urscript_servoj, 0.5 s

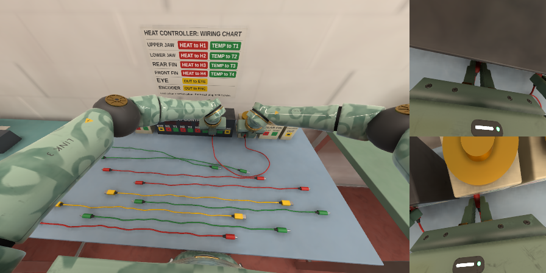R joints 93 27 -112 81 -131 62 -130, 618 -166 51, 43 0 -90, 0 -100 0, 12. L joints 91 0 -111 58 -123 67 -131, 622 -6 53, 40 -3 -92, -1 -100 3, 12. Torso joints 351. Base. Camera 142 4 536, 68 4 -73, 6 -100 0
servoj([1.6309, 0.4792, -1.9592, 1.4132, -2.2899, 1.0889, -2.2648]) # right
rq_move(227) # right
servoj([1.5936, -0.0038, -1.9423, 1.0089, -2.1544, 1.1677, -2.2797]) # left
rq_move(227) # left
set_torso([0.351])
set_base([0.000, 0.000, 0.0000])

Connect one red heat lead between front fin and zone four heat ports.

servoj([1.6353, 0.4768, -1.9650, 1.4191, -2.2965, 1.0977, -2.2602]) # right
rq_move(202) # right
servoj([1.5958, -0.0008, -1.9453, 1.0168, -2.1537, 1.1756, -2.2767]) # left
rq_move(255) # left
set_base([0.000, 0.000, -0.0003])
